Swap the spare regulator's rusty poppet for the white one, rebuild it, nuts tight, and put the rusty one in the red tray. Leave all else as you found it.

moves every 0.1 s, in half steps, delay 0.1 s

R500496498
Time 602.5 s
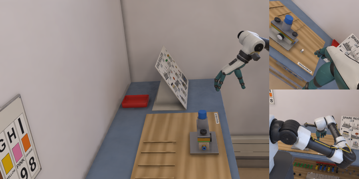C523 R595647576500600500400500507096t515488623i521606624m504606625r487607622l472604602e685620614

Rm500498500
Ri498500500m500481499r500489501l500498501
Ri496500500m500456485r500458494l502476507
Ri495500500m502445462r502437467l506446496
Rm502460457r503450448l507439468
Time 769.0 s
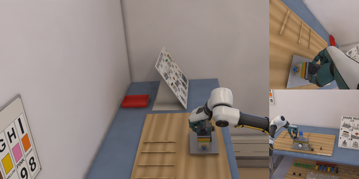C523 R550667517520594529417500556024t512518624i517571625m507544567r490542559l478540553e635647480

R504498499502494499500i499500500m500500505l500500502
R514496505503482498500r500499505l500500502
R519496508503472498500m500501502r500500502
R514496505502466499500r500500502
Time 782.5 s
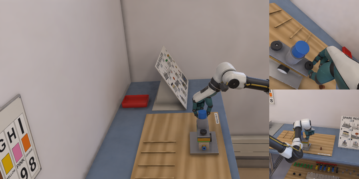C523 R555666550500600499401500514006t515532623i516561624m506543568r490541560l479541555e655638534

R498494437t501496501
R520496453t507500501l500500503
R534496495t509505501m500500502r500500502
R528498537t503503500m500500502r500500502l500500501
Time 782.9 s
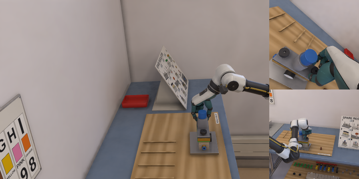C523 R556665542500600500401500514015t514525624i515566625m506543571r490540563l479540558e657641532

R505496556t501501500m500500502
R484498539t499501500m500500502r500500502l500499501
R469496496t499500500i500494500
R475496456i500498500
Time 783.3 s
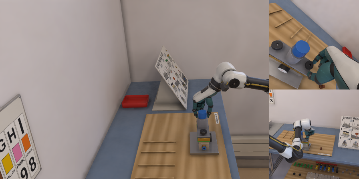C523 R556666550500600499401500514013t516527625i515567625m506543573r490540565l478540559e655638534

R498494441l501500501
R520494457t506506499
R533496500t505507499i500501500
R526498538t501502500
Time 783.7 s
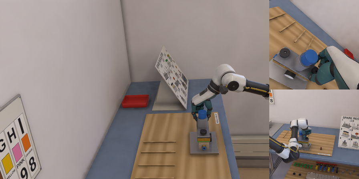C523 R556665542500600500401500514013t515527624i515566625m506543574r490540566l479539560e657641532

R504496555t499500500
R483498540t499499500i499496499
R468496497i499494499
R475496456i500498500
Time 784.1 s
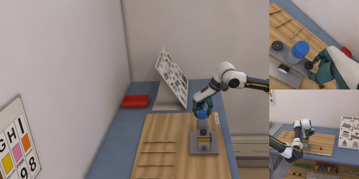C523 R556665550500600499401500514013t515528624i515567625m506543574r490540566l479539560e655638534

R500494440
R520496457t507506500
R533498500t506508500
R526498538t501502500
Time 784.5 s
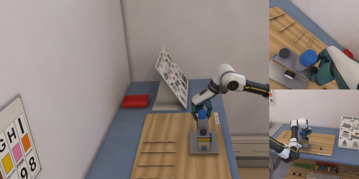C523 R556665542500600500401500514013t515527625i515566626m506543574r490540566l479539560e657641532

R504498555
R484500539t499499500
R469496496i499495499
R478494457i500499500
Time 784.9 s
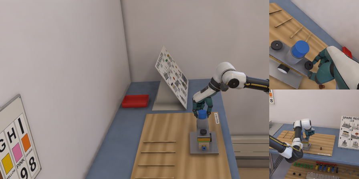C523 R556666550500600499401500514012t515528625i515566626m506543574r490540566l479539560e655638534

R500494440
R520496457
R533498500t506507499
R529498538t502502500
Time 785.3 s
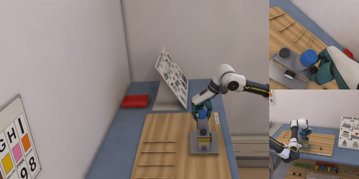C523 R556665542500600500401500514013t515527625i516566626m506543574r490540566l479539560e657641532

R506498555t500500499
R483498538t499499500
R468496494i499494498
R475496454i500499499
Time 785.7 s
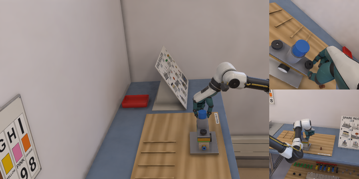C523 R556666550500600499401500514013t515527624i516567626m506543574r490540566l479539560e655638534

R500498440
R522498459t506505500
R534498502t505506499
R527498540t501502500
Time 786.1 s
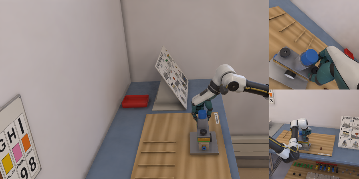C523 R557666543500600500401500514013t515527624i516566625m506543574r490540566l479539560e658641532

R504496555i499500500
R493498550
R494496525i499494500
Ri500498500
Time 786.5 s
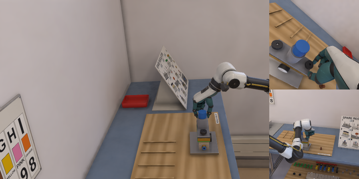C523 R557666552500600500401500514012t515528625i515567625m506543574r490540566l479539560e658636538

hold
Ri500501500
Ri500501500
R498498497
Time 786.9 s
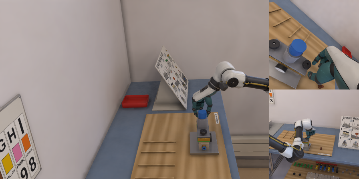C523 R557665551500600500401500514012t515528625i515566625m506543574r490540566l479539560e658636538

R483500480
R473500460
R486496445
R511494444
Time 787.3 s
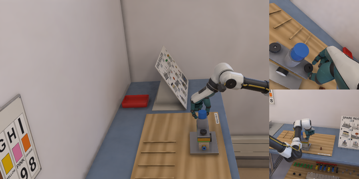C523 R554666547500600500401500514017t509523625i515566625m506543574r490540566l479539560e654640531

R529494476t508507499
R534494519
R516496548t501501500
R492498553t499499500
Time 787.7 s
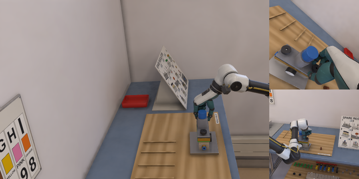C523 R558665546499600500401499514015t516528624i515572626m506543574r490540566l479539560e659639536

R473498520i500493499
R468496477
R486496445i500499500
R510496443
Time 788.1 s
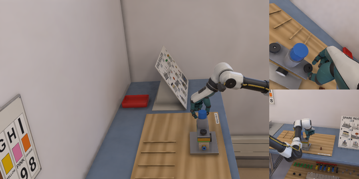C523 R553666548500600500401500514017t509522624i515566625m506543574r490540566l479539560e653640531

R529496476t508507500
R534494522t504505500
R516496551t501501500
R492498553t499500500
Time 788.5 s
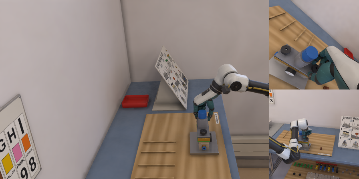C523 R558665545499600500401499514015t516528624i516572626m506543574r490540566l479539560e659638536

R475498516i500494499
R468496474
R488496444i500499500
R511496442
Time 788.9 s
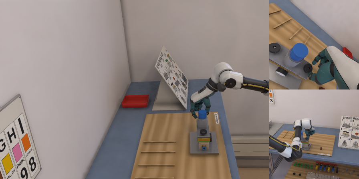C523 R554666546500600500401500514018t508521625i515566625m506543574r490540566l479539560e653640531

R530498473t508507500
R532498519t504505500
R514498549t501501500
R492496553
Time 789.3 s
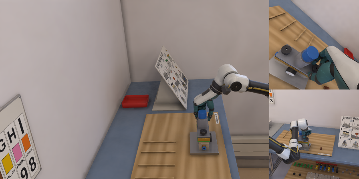C523 R558666544499600500401499514014t516528625i516570626m506543574r490540566l479539560e659639535

R474498519
R466496475
R484496445
R510494443
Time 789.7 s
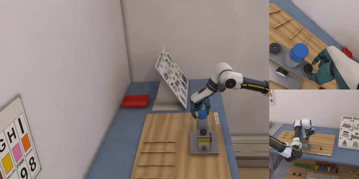C523 R553666546500600500401500514020t508520625i515566626m506543574r490540566l479539560e653640531

R529496476t509508499
R534500519t504506499
R517500550t501501500
R495500554t499500500
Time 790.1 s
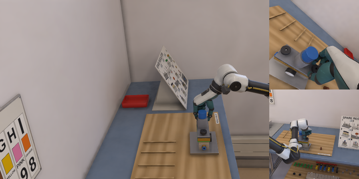C523 R557666544499600500401499514014t516528624i516570626m506543574r490540566l479539560e659639535

R474498519t499499500i499495499
R467494472
R485494444
R511496444
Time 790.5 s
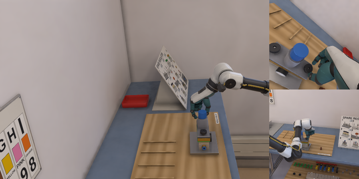C523 R553666547500600500401500514018t508522624i515566625m506543574r490540566l479539560e653640531

R530496477t508508500
R537496520t504506500
R517496550t501501500
R492498553i500498499
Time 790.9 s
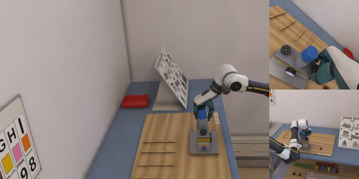C523 R558666545499600500401499514014t516528625i515572626m506543574r490540566l479539560e659638536

R473498518t499499500i500494499
R467494472
R485494444i500499500
R508494444
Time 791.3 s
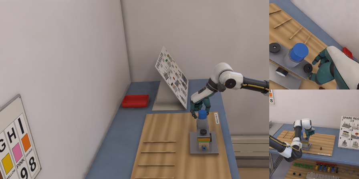C523 R553666547500600500401500514018t508522625i515566625m506543574r490540566l479539560e653640531

R528494477t508508499
R534496519t504506499
R519498548t501501500
R494498552
